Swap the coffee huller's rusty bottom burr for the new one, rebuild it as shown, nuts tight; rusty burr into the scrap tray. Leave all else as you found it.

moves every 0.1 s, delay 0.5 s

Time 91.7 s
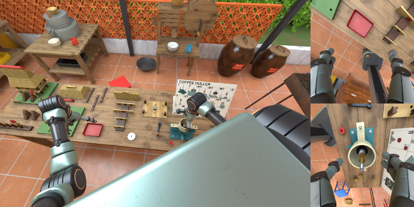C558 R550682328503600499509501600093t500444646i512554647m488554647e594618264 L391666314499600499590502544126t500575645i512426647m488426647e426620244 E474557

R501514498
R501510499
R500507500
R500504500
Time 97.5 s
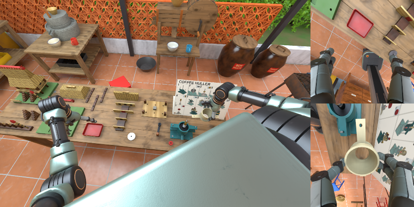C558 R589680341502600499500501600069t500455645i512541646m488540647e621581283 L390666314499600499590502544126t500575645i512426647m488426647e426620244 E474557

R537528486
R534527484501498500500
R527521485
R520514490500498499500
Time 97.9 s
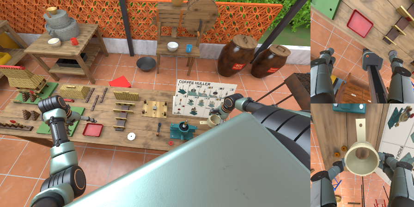C558 R607696336502600500495501600069t500455645i512541646m488540647e619589276 L390666314499600499590502544126t500575645i512426647m488426647e426620244 E474557

R510509495
R502508497
R499506499
R498504500t500523497i500481497m500482497
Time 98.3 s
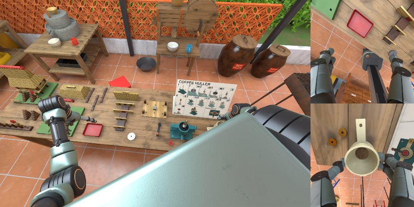C558 R623709331502600500492501600069t500455645i512541646m488540647e614598274 L390666314499600499590502544126t500575645i512426647m488426647e426620244 E474557

R499501499t500508500i500494500m500494500
Rt500499500i500501500m500501500
Rt500498500i500502500m500502500
Rt500497500i500503500m500503500
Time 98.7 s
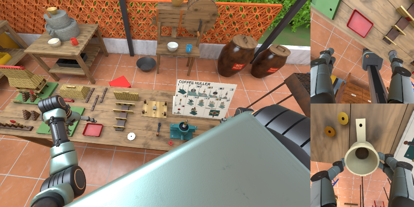C558 R629715328503600499490501599069t500455645i512541646m488540647e609602275 L390666314499600499590502544126t500575645i512426647m488426647e426620244 E474557

Rt500496500i500504500m500504500
Rt500489500i500513500m500513500
Rt500492500i500511500m500511500
Rt500495500
hold
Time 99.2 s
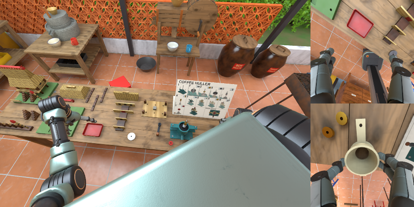C558 R628717328503600500490501599074t500452645i512543646m488543647e608604275 L390666314498600499590502544126t500575645i512426647m488426647e426620244 E474557

hold
hold
hold
hold
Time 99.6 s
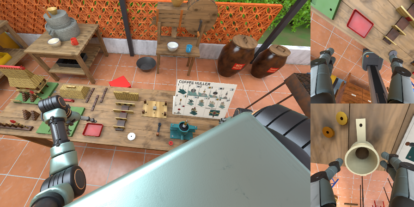C558 R628717328503600499490501600093t500444645i512554647m488553647e608604275 L390666314499600499590502544126t500575645i512426647m488426647e426620244 E474557

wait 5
R499498499
hold
hold
hold
R500487499
R498475499
R485469500501496498500
R471468501502493495500t500498500i500503500m500503500
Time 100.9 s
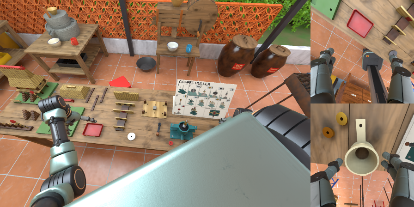C558 R628717329503600499490501600094t500444646i512555647m488554647e608604275 L390666314499600499590502544126t500575645i512426647m488426647e426620244 E474557

R461468503503491494500t500497500
R457470506503490494500m500503500
R453472507503490494500
R451474507502490494500
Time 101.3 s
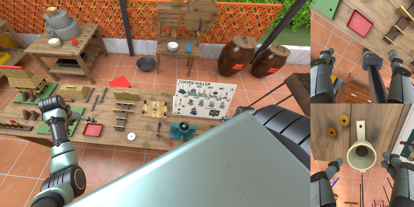C558 R627710329504600500489501599094t500444646i512555647m488554647e613599274 L390666314499600499590502544126t500575645i512426647m488426647e426620244 E474557

R451477505502490494500
R451480504503490494500
R452485501503491494500
R451489499503491494500
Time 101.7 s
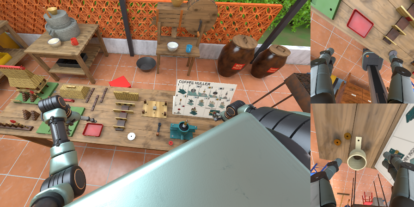C558 R611697332513599505475498597099t500441646i512558647m488557647e621586273 L390666314499600499590502544126t500575645i512426647m488426647e426620245 E474557

R449496497503490493500
R449503496503490493500
R451511493503490494500
R453517489503491494500
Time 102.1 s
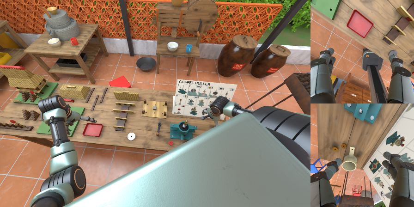C558 R590688334521597512461497592100t500441646i512558647m488558647e618592271 L390666314498600499590502544126t500575645i512426647m488426647e426620244 E474557

R460520488502492494500
R468520489502493495500
R480516491502495496500
R488511493502496498500
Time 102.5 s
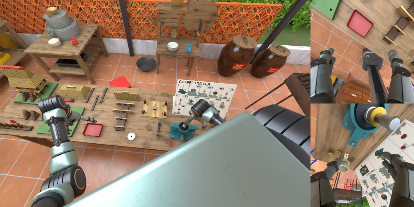C558 R569687334528594519448498585100t500441646i512558647m488558647e598615260 L390666314498600499590502544126t500575645i512426647m488426647e426620244 E474557

R494506495
R497503496500499499500
R499501498
hold
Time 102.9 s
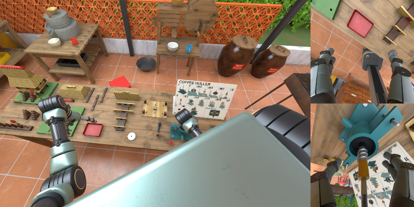C558 R553696330533591525438500579100t500441646i512558647m488558647e572627248 L391666314499600499590502544126t500575645i512426647m488426647e427620245 E474557

hold
hold
hold
hold
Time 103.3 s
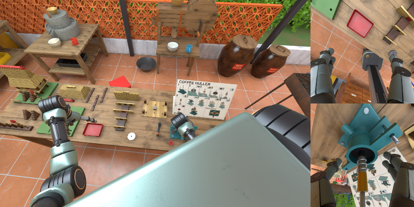C558 R550698328534590527436501577100t500441646i512558647m488558647e565628244 L390666314499600499590502544126t500575645i512426647m488426647e426620245 E474557

hold
R501500499
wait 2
R501507499
R501514499
R501513499
R501509499
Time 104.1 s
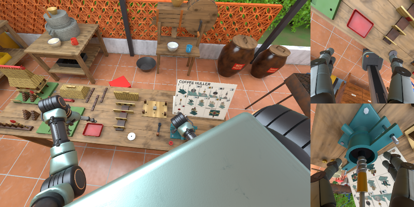C558 R550698328534590527436501577100t500441646i512558647m488558647e565628244 L391666314499600499590502544126t500575645i512426647m488426647e426620245 E474557

R501505499
R500503499
hold
hold
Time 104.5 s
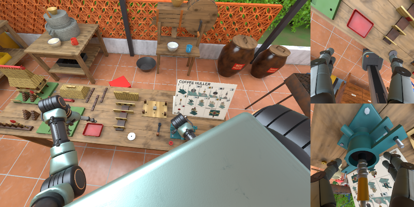C558 R551702328534590527436501577100t500441646i512558647m488558647e564628245 L390666314499600499590502544126t500575645i512426647m488426647e426620245 E474557

R501499499t500506500i500496500m500497500
Rt500507500i500495500m500496500
Ri500495500
Ri500495500m500496500
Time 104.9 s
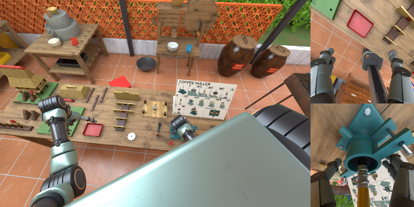C558 R551705328534590527436501577100t500441646i512558647m488558647e564628246 L391666314499600499590502544126t500575645i512426647m488426647e426620244 E474557

Ri500495500m500496500
Ri500495500m500496500
Rt500502500i500495500m500496500
Rt500503500i500495500m500496500
Rt500504500i500495500m500495500
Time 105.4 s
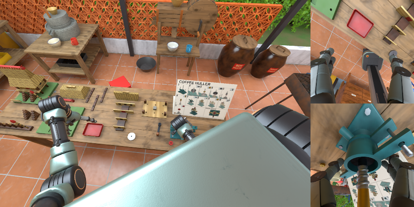C558 R551705328534590527436501577089t500447646i512553647m488554647e564628246 L391666314499600499590502544126t500575645i512426647m488426647e426620245 E474557

Ri500495500m500495500
Rt500503500i500500501m500495500
Rt500503500i500501500m500495500
Rt500503500m500495500
Rt500503500m500501500
Rt500504500i500496500m500496500
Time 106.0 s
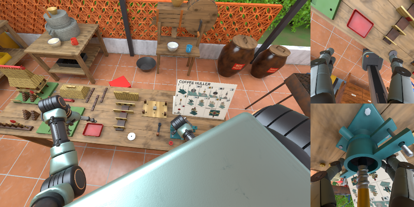C558 R551705328534590527436501577078t500451646i512546646m488546647e564628246 L391666314499600499590502544126t500575645i512426647m488426647e426620244 E474557

Rt500515499i500487499m500487499
Rt500525496i500479498m500478497
Rt500528495i500478497m500476496
Rt500530494i500477497m500475496
Ri500477497m500475496
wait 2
R500492499
R500485499
R499475498
R498467498
R497459498
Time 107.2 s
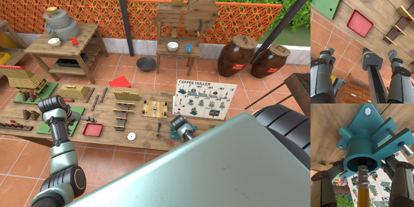C558 R551705328534590527436501577071t500456645i512544646m488543647e564628246 L390666314499600499590502544126t500575645i512426647m488426647e426620244 E474557

R497455498
R498452499
R499452500
R500458500
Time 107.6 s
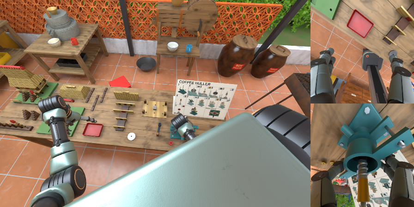C558 R551700328534590527436501577071t500456645i512544647m488543647e565628244 L391666314499600499590502544126t500575645i512426647m488426647e426620244 E474557

R501464500
R501473499
R501482498
R502489498
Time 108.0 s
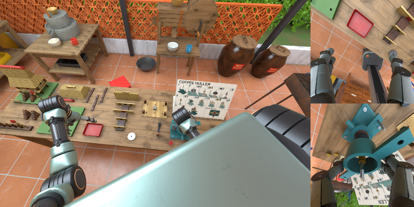C558 R550681328533590527436501577071t500456645i512544647m488543647e567627243 L391666314499600499590502544126t500575645i512426647m488426647e426620245 E474557

R502493499
hold
hold
hold
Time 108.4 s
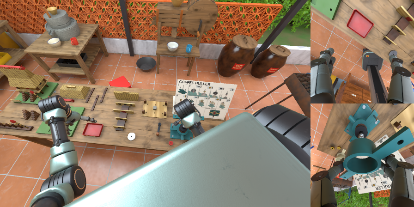C558 R550665328533590527436501577071t500456645i512544647m488543647e568627245 L390666314499600499590502544126t500575645i512426647m488426647e426620244 E474557

R509491501501499500500
R520484504501497500500
R529490507500496500500
R535500509500496501500
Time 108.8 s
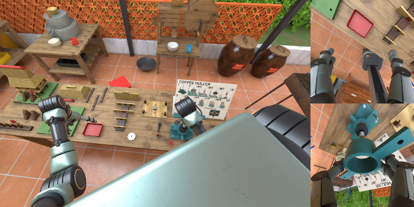C558 R550663328534590527436501577071t500456645i512544647m488543647e569627246 L390666314499600499590502544126t500575645i512426647m488426647e426620244 E474557

R537507510500497501500
R538513511499496500500
R540521512499495500500
R538528511500495500500
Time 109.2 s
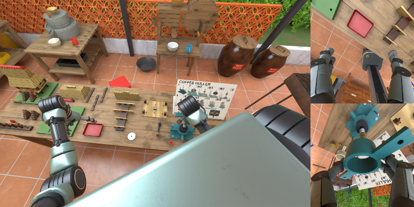C558 R555660329533590528434500575071t500456645i512544647m488543647e580625250 L391666314499600499590502544126t500575645i512426647m488426647e427620245 E474557

R535533511501495500500
R533536512500494500500
R531537512500494500500
R525540511500494500500
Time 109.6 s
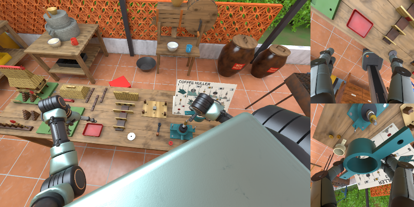C558 R569663334531590530430501571071t500456645i512544647m488543647e609605264 L390666314498600499590502544126t500575645i512426647m488426647e425620244 E474557

R519543508501494500500
R515545504501495500500
R511546500500495500500
R505542498500495500500
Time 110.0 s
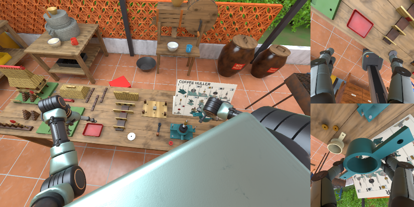C558 R586678340529590532425501566071t500456645i512544647m488543647e617594268 L390666314499600499590502544126t500575645i512426647m488426647e426620244 E474557

R501536497
R499529498501498499500
R497521499
R497514499
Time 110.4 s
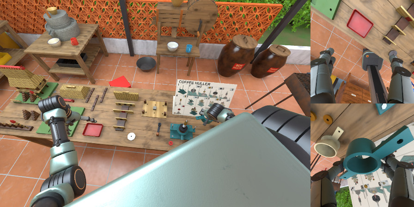C558 R595697344526590534420500560071t500456645i512544647m488543647e609604264 L390666314498600499590502544126t500575645i512426647m488426647e426620244 E474557

R497508499
R499505498
R499503499t500519497i500485498m500484498
Rt500505500i500496500m500496500
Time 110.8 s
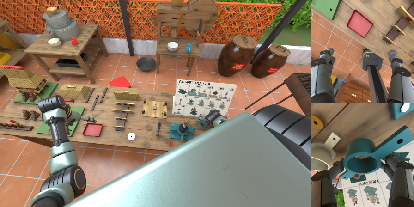C558 R598714344524590535417501556071t500456645i512544647m488543647e599614262 L390666314498600499590502544126t500575645i512426647m488426647e426620244 E474557

Rt500499500i500501500m500501500
R500499498t500498500i500503500m500502500
Rt500497500i500504500m500503500
Rt500495500i500505500m500505500
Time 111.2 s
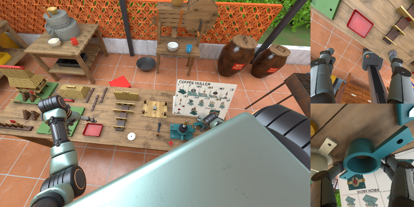C558 R597719344525590536417501555071t500456645i512544647m488543647e594618263 L390666314499600499590502544126t500575645i512426647m488426647e426620244 E474557

Rt500487500i500512500m500515500
Rt500489500m500512500
Rt500493500
hold
Ri500501500
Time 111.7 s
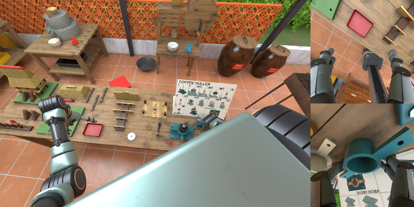C558 R597720344525590536417501555076t500453645i512546646m488546647e594618264 L390666314499600499590502544126t500575645i512426647m488426647e426620244 E474557

hold
hold
hold
hold
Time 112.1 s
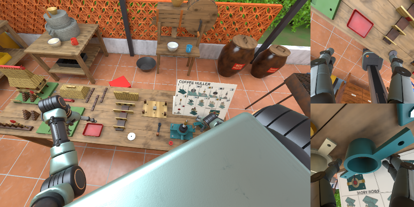C558 R597720344525590536417501555100t500441645i512558647m488558647e594618264 L390666314499600499590502544126t500575645i512426647m488426647e426620244 E474557

hold
R500486499
R500471500500501501500
R495461503498502502500
R487456505495504504500t500504500i500496500m500496500
R477457506494505506500t500512500i500488500m500489500
R469460505493506506500i500488500m500489500
R464463500492507507500t500509500i500488500m500489500
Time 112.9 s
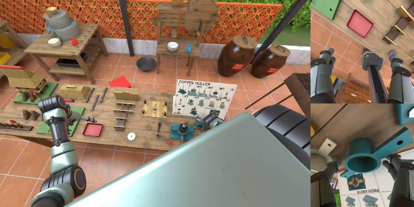C558 R597718344525590536417501555100t500441645i512558647m488558647e596617263 L390666314499600499590502544126t500575645i512426647m488426647e426620244 E474557

R461467493492507507500i500488500m500489500
R460472486493507507500t500503500i500488500m500488500
R458475481493507507500t500505500i500488500m500488500
R457478478492506507500t500507500i500488500m500488500
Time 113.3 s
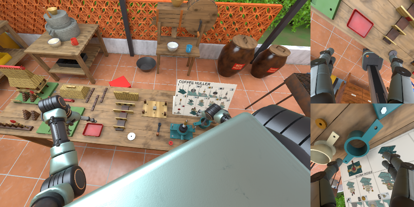C558 R591701346521593530420499560092t500445645i512554647m488555647e605609266 L390666314499600499590502544126t500575645i512426647m488426647e426620245 E474557

R458482477492506506500t500509500i500488500m500488500
R465489479494506505500t500511500i500494500m500489500
R472494481495505505500t500512500i500495500m500494500
R481498485496503504500t500512500i500496500m500496500
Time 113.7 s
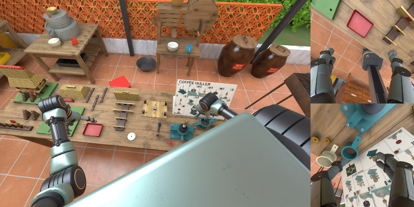C558 R575687343514597517426499568070t500454646i512540647m488541647e606607270 L390666314499600499590502544126t500575645i512426647m488426647e426620244 E474557

R488500488t500503499m500496499
R494500492499501501500t500510497i500489497m500490497
R498499495499501501500t500502500i500499500m500498500
Rt500511497i500493498m500494498
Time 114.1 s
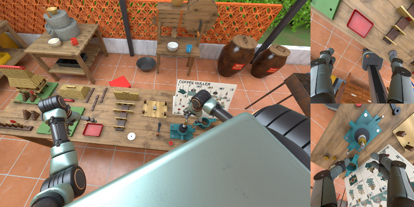C558 R558680334506600506433500574047t500463646i512527647m488527647e600613268 L390666314499600499590502544126t500575645i512426647m488426647e426620244 E474557

Rt500500501i500504501m500504501
Rt500499501m500504501
hold
R500501499
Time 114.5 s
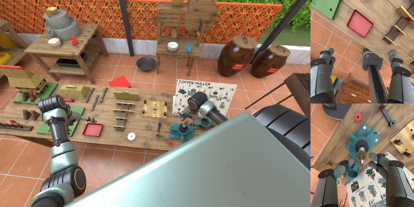C558 R552680329503600502435500576032t500473645i512522646m488521646e596617265 L390666314499600499590502544126t500575645i512426647m488426647e426620244 E474557

R500508498
R499514498
R498513499
R498509499
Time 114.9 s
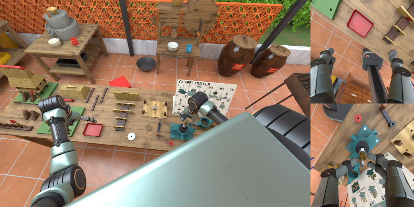C558 R551680329502600501436500577026t500478644i512520646m488520646e596616265 L390666314499600499590502544126t500575645i512426647m488426647e426620244 E474557

R499505499
R500503499
R500501499
hold
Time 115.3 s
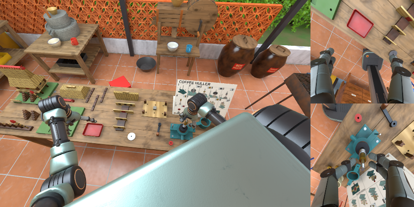C558 R551683329502600501436500577029t500476645i512522646m488523647e594618263 L390666314499600499590502544126t500575645i512426647m488426647e426620244 E474557

hold
Rt500504500i500497500m500496500
Ri500496500m500495500
Rt500504500m500495500
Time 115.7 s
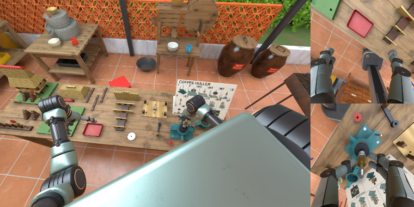C558 R551686329502600501436500577029t500476645i512522646m488523647e592619262 L390666314499600499590502544126t500575645i512426647m488426647e426620244 E474557

Rt500504500i500496500m500495500
Rt500504500i500496500m500495500
Rt500504500i500496500m500495500
Rt500504500i500496500m500495500
Rt500499500i500496500m500495500
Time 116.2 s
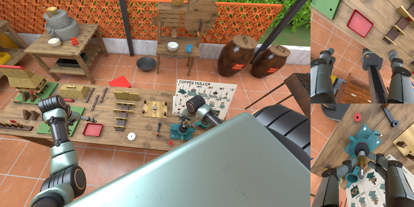C558 R551687329502600502436500577023t500479645i512520646m488519647e592619262 L390666314499600499590502544126t500575645i512426647m488426647e426620244 E474557

Ri500496500m500495500
Ri500496501m500499500
Ri500496501
Ri500495500
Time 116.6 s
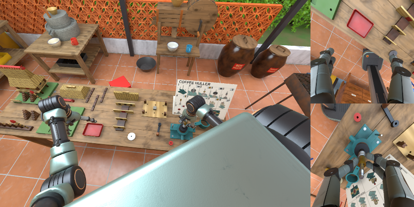C558 R551687329502600501436500577015t500483645i512516646m488514647e592619262 L390666314499600499590502544126t500575645i512426647m488426647e426620244 E474557

Ri500494500
Rt500502499i500498499m500498499
Rt500506498i500497498m500494498
Rt500508498i500496498m500493498
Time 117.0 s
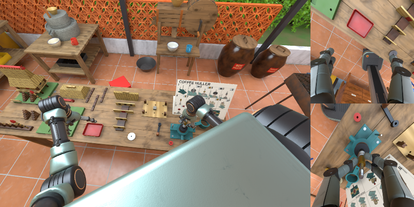C558 R551687329502600502436500577013t500481646i512511647m488511647e592619262 L390666314499600499590502544126t500575645i512426647m488426647e426620244 E474557

R500493499t500506498i500497498m500494498
R501486499t500506498i500497499m500494498
R500477500i500498499m500493497
R500471499t500506498
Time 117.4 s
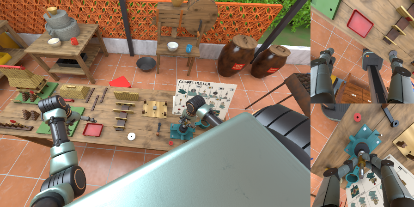C558 R551687329502600502436500577010t500482645i512507647m488512647e592619262 L390666314499600499590502544126t500575645i512426647m488426647e426620244 E474557

R500469499t500507498i500498499m500492497
R501472499t500508497i500497499
R500477499m500491497
R500484499
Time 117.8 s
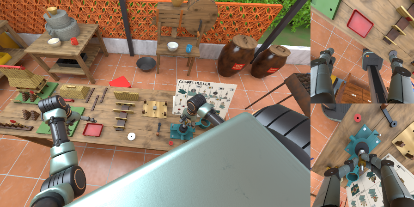C558 R551683329502600502436500577007t500484645i512505645m488511647e593618263 L390666314499600499590502544126t500575645i512426647m488426647e426620244 E474557

R500490499t500508497m500490496
R500495499
Ri500497499
Rm500489496
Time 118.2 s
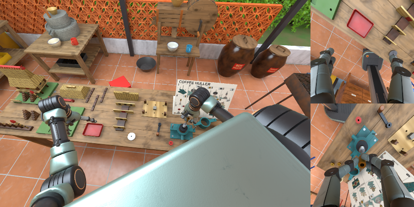C558 R551671329502600502436500577007t500484645i512505645m488511647e600613268 L390666314499600499590502544126t500575645i512426647m488426647e426620244 E474557

hold
hold
R505496508500495500500
R511496517500490501500
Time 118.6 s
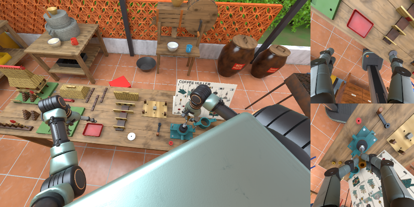C558 R551667329502600502436500577006t500484645i512505645m488511647e603610270 L390666314499600499590502544126t500575645i512426647m488426647e426620244 E474557

R515506527501486501500
R516519533501484502500
R515527531501483502500
R513532526501482501500
R511537521501482501500
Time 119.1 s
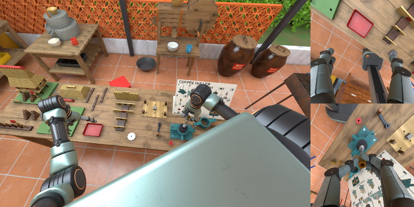C558 R552667330502600502434500575006t500484645i512504645m488511647e604609272 L390666314499600499590502544126t500575645i512426647m488426647e426620245 E474557

R509540516501482501500i500499500m500489495
R508544512502482501500
R505545508502483501500
R503547503501487501500
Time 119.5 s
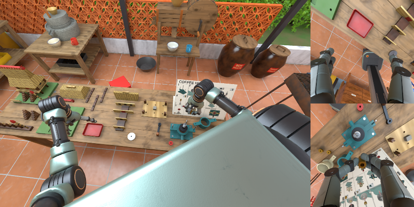C558 R558674344499600502418498558006t500484645i512504645m488511647e602609278 L390666314498600499590502544126t500575645i512426647m488426647e426620244 E474557

R501547499501493500500
R500543499501497500500
R500538500
R500530500
